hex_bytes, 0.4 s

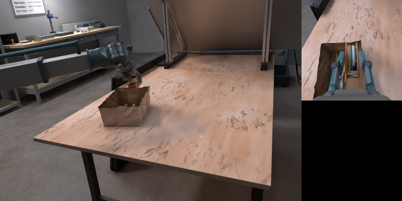R -102 297 1075, 18 64 75, 97 -1 -23, 35. Camera 464, -3 36 93, 100 10 0

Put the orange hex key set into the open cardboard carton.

58E7E4A7780C7E77FBFFF
